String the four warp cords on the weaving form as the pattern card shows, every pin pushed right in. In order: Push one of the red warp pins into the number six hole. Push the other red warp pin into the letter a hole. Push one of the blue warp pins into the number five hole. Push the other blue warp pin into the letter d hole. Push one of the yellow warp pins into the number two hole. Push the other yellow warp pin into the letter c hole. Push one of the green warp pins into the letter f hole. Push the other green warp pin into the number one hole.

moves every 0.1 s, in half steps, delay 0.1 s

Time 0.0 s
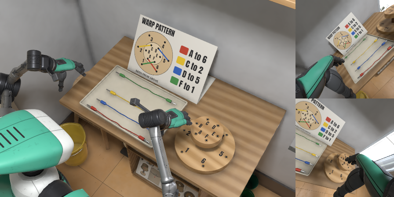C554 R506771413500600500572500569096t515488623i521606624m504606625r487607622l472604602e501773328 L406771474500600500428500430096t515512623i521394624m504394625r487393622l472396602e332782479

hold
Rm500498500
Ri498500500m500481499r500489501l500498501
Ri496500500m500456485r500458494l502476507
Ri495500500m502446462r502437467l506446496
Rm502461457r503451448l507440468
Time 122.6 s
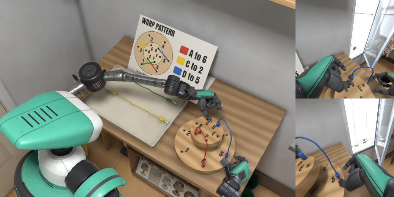C554 R568820404479565573596499529019t515523624i515571625m506543574r490540566l479539560e502775296 L551790440540578451419504441019t515477625i515429625m506457574r490460566l478461559e429764472

hold
hold
R503490494499498499500 L493492504i500501500
R505478488496498498500i500499500 L487484509501500501500t500499500i499500500
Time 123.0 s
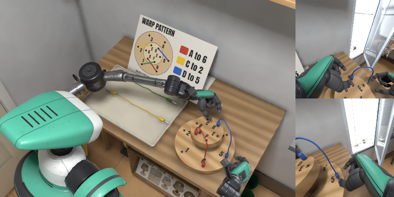C554 R568819404479565573596499529019t515523624i515571625m506543574r490540566l479539560e502775296 L551790440540578451419504441019t515477625i515429625m506457574r490460566l478461559e429764472

R508464479493498495500 L478472517i500501500
R507454475492498494500 L470466524503498503500t500499500i500501500
R508444474490496492500t500501500 L464462529503498503500
R503438476489494494500t500500501i500499500 L460464531503498503500t500499500
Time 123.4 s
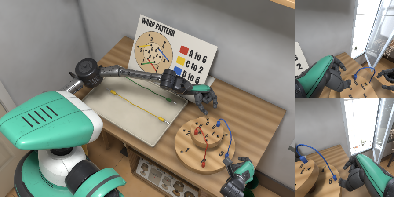C554 R569812399480570569595497531018t515523624i515570625m506543574r490540566l479539560e501774295 L546784445539579453420504440018t515476625i515430625m506457574r490460566l478461559e426761475

R498432483488494492500t501504499i501495499m500500499l500500499 L457476533504498504500i500501500
R492428491486496491500t500501500i500499500m500501500l500499500 L453488534505498506500i499500500e462484529
R482426500485496489500l500499500 L451498536505498509500i500501500
R473424508484494488500i500501500m500500501l500500501 L451500536505498509500t500499500
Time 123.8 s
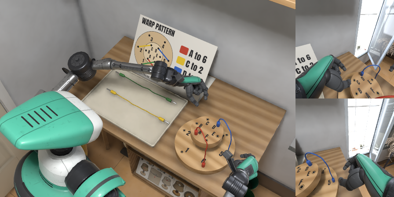C554 R569797396482577561594494535015t515526624i515568625m506544574r490540566l479539559e499772293 L536780452537582456421504439017t515475625i515430625m506457574r490460566l478461559e419758481

R467426514484492488500l500501500 L451502536507496507500i500502500
R464426517485494489500t500501500i500499500 L450500537507496507500i500501500
R464434519485494489500 L447504537507498507500i500501500e458490525
R464442519485494489500 L447506537505498509500i500501500
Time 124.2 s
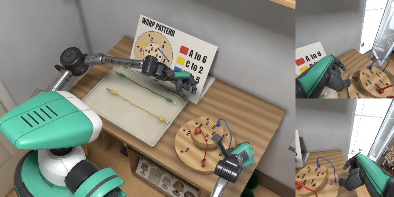C554 R562782398487585551591491539016t515525624i515568625m506543575r490540566l479539560e501771295 L526780460534585461422502437016t515475625i515431625m506457574r490460566l478461559e410757487

R462456526483492491500 L447508537505496509500
R459462532482492489500t500501500 L449500536507496507500i500501500
R454472539484494488500e526486535 L446504535507496507500
R449474546484494488500 L444504534507498507500t500499500i500501500
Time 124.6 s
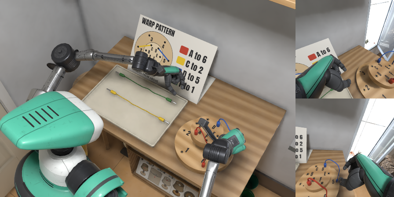C554 R554773403491591540589489545015t515526624i515568625m506543574r490540566l479539560e507771301 L514782468531589466424501435015t515475625i515432626m506457574r490460566l478461559e401756492

R444476551484492488500i500499500 L446506533505498509500
R439484552482492489500 L447510534507496510500t500498500
R439486555482494489500e532480560 L449508536508496509500t500499500
R439490555482494486500 L449506536507496507500i500501500
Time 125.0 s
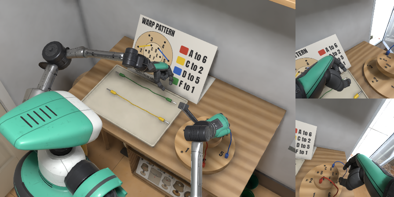C554 R542769414498596528585487551014t515526624i515568625m506543574r490540566l479539560e513769311 L503783475526592471426500433014t515473625i515432626m506457574r490460566l478461559e391755495

R446494554482494486500 L446508533505496509500e454498509
R453502553484494488500 L443506532505496509500
R455512551483494491500t500505499i500495499m500500499r500500499l500500499 L446510533508496509500
R451522553483492491500t500501500i500499500m499500500r500500501l500499500 L447508531508496509500i500501500
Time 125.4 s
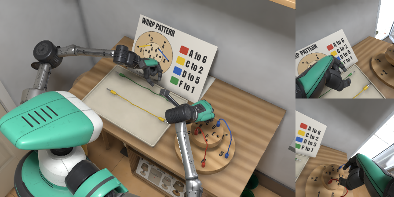C554 R532769424506599516582486556014t515527624i515567625m506543574r490540566l479539560e519764326 L491785483522594476428499431013t515473625i516433626m506457574r490460566l478461559e382756497

R449528551484492488500t500504499i500496499m500500499r500500499l501500500 L447510531508496509500
R448530547484494488500t500499500i500501500m500500501r500500501 L447512531507496510500t500499500
R449534546484494488500 L447514534507496510500i499501500e460500501
R452540546484494488500 L446516533509496510500
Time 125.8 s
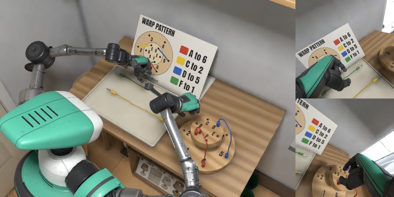C554 R521775435514599504578487562010t515529624i516565625m506543574r490540566l479539559e521762340 L480788490517597482430498428012t516473625i516433626m506457574r490460566l478461559e373757498

R457544544485494489500t500503499i500497499m500500499r500500499 L445516531508496509500
R461546543485494489500t500500501i499500500m500500499r500500499l499500500 L443520530507496510500i500501500
R461544543484494488500t500505499i500496499 L445522528508494509500
R461542540484494488500t501512497i502489497m500500497r500500497l500500498 L445524528509494510500
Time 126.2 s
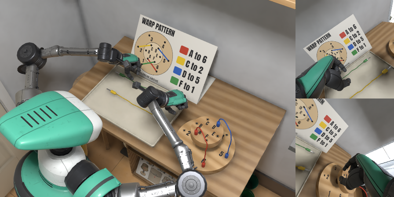C554 R513784444522597493574488567009t515530624i515565625m506543574r490540566l479539559e521760354 L468792497511599488433498426012t516472625i515434626m506457574r490460566l478461559e363759498

R466544536484492488500t500498501i500501501m500500501r500500501l501500500 L445526528509496510500
R471550534484492488500t499494502r500500501l500500501 L445526528507496510500
R474556534484494488500t499492502 L448526528507496510500
R473558535484494488500 L450526529508496509500
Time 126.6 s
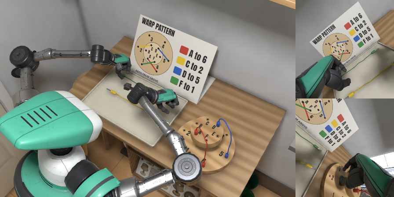C554 R506794451531593482569490572009t515530625i516564625m506543574r490540566l479539559e518761368 L456797503504600494436498423012t516472625i515434626m506457574r490460566l478461559e354762497

R474562537482494489500e474490558 L451528526508494509500
R475564538484494488500 L449528524508494509500e462508488
R478564533484494488500 L451528523508496509500
R480564529484492488500 L455524522509496510500
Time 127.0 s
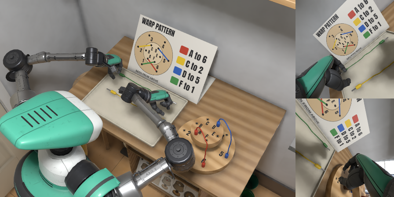C554 R501807459540587472565494575011t515528625i516565626m506543575r490540566l478539560e513760380 L445803509498600500439499421012t516472625i515434626m506457574r490460566l478461559e347765495

R485568525485492489500 L456534520508494512500
R486564523485494489500 L458536519509494510500
R488560519488494489500 L461538516509494510500
R489552515490494492500 L465532515508496509500
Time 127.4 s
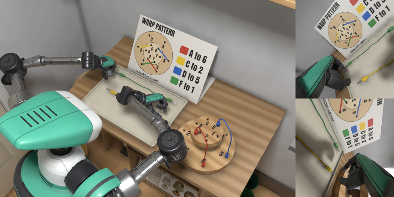C554 R498821464548580464562498579011t515528625i516565626m506543575r490540566l478539560e507764391 L435811514490599506442500419012t516472625i515434626m506457574r490460566l478461559e340768492

R494538511492496494500 L474524510505498506500
R495524507 L483516505504498504500
R497512503499498499500 L491508502
hold
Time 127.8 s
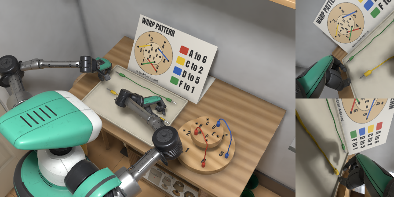C554 R497829466552576461560500580011t515528625i516565626m506543575r490540566l478539560e503768396 L430815516486599510443500418012t516472625i515434626m506457574r490460566l478461559e337770491

hold
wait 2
R500504500
R499508501
R496514501
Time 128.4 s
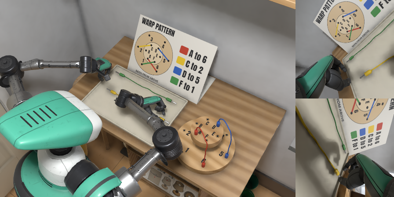C554 R497829466553576461559500581011t515528625i516565626m506543575r490540566l478539560e503768396 L430816516486598510443500418012t516472625i515434626m506457574r490460566l478461559e337770491

R497516500
R497518500
R497518500
R497514500
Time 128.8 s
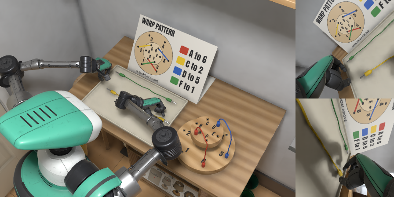C554 R497832466553576461559500581011t515528625i516565626m506543575r490540566l478539560e502770397 L430816516486599510443500418012t516472625i515434626m506457574r490460566l478461559e337770491

R497510500
hold
hold
hold
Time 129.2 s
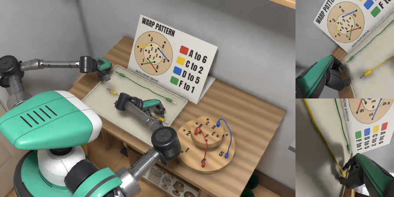C554 R496835466553576461559500581011t515528625i516565626m506543575r490540566l478539560e502771398 L430816516486599510443500418012t516472625i515434626m506457574r490460566l478461559e337770491

Rt500506500i500495500
hold
Rt500506500i500494500
Rt500505500i500494500
Rt501505498i501495498m500500499
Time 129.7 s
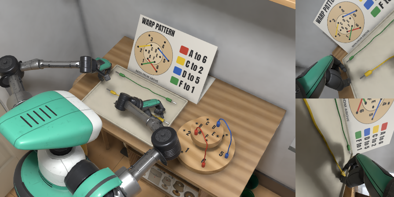C554 R496835466553576461559500581004t515533625i515561626m506543575r490540566l478539560e502771398 L430816516486599510443500418012t516472625i515434626m506457574r490460566l478461559e337770491

R499500499499502499500t501513495i502487495m500500497r500500498l501500498
Rt502520492i503481492r500500497
R500500500500500500500t502521492i504480492m500500497r500500497l501500497
Rt502521492i504479491m500500497r500500497
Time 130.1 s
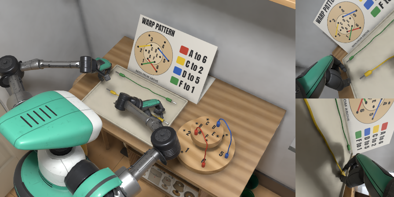C554 R496835466553575461560500580001t515535624i516559625m506543572r490540564l479539558e501771398 L430816516486598510443500418012t516472625i515434626m506457574r490460566l478461559e337770491

Rm500500497r500500497l500500498
Rm500500497r500500497l500500498
Rm500500497r500500497l500500498
hold
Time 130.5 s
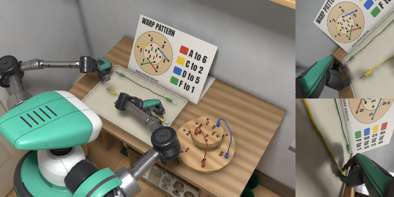C554 R496835466553575461560500580001t514535624i518559625m506544568r490540560l479539555e501771398 L430816516486599510443500418012t516472625i515434626m506457574r490460566l478461559e337770491

R499494501t504523491i502477490m500500497r500501497l500501498
R497480503t505524490i503476489m500500497l500501498
R498470504503500503500l500501498
R498464504505500509500m500501498r499501499
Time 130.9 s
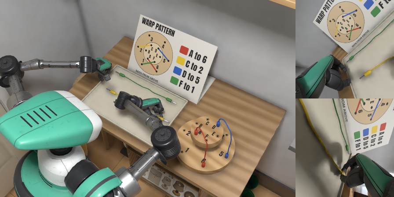C554 R496832467552576461560500580001t514535624i517558625m506544565r490541557l479540552e501770398 L430816516486598510443500418012t516472625i515434626m506457574r490460566l478461559e337770491

R497468503509500513500
R497470503515500519500t504525490m500501499r500502499l500501499
R497476503516500523500
R499482501517500525500
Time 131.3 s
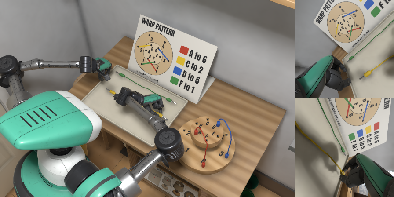C554 R495826468544584468559500580001t516535624i516558625m507545563r490542556l478541551e504768394 L430816516486599510443500418012t516472625i515434626m506457574r490460566l478461559e337770491

R497488500517500525500
R500488500517498525500
R501490499517498525500
R501492499519500524500
